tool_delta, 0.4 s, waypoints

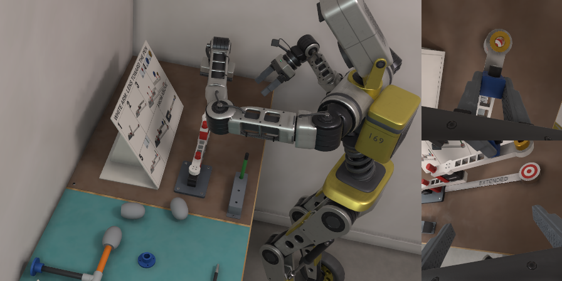R 307 1210 1602, -67 69 -26, -8 29 96, 108. L 146 1232 1603, 3 97 25, 98 1 -18, 27. Base. Camera 2219, 7 68 73, 99 -10 0

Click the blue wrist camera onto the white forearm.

R500500500 L502501492500500500473 B500500500
